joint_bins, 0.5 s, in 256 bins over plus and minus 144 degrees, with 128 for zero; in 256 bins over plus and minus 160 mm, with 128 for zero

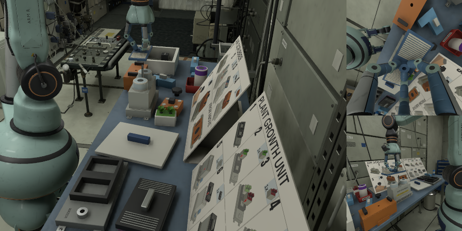R joints -1 -15 113 0 70 38, 317 8 216, 0 1 -100, 80 -60 0, 17, tips 0 -17 146, 14 7 145, -14 8 145. Torso joints 145. Base. Camera -132 -975 573, 45 74 -51, 87 -50 3

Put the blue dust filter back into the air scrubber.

134 127 132 129 125 122 4 128 128 128 128 128 128 128 128 128 128 128 128 128
